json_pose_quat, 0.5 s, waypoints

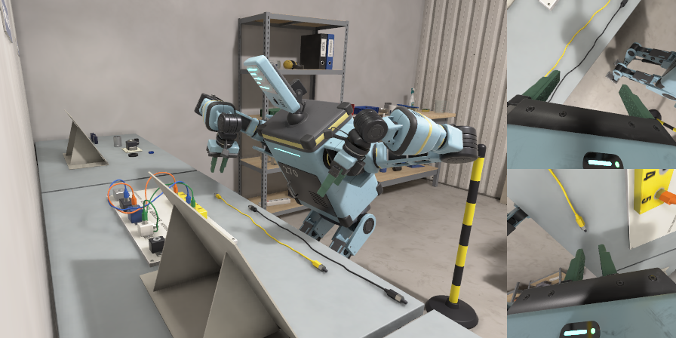R 437 -101 985, 5 -41 -91, 98 -17 13, 27. L 313 393 1035, 20 -43 -88, -90 -43 1, 110. Base. Camera 1016 1109 1354, -51 -82 -27, -85 52 1
{"right": {"position": [0.437, -0.101, 0.985], "rotation": [0.181, 0.756, 0.619, -0.113], "gripper": 0.027}, "left": {"position": [0.313, 0.393, 1.035], "rotation": [0.132, 0.821, -0.517, 0.202], "gripper": 0.110}, "base": [0.000, 0.000, 0.000]}

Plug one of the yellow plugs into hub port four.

{"right": {"position": [0.431, -0.103, 0.905], "rotation": [0.198, 0.683, 0.674, -0.202]}}
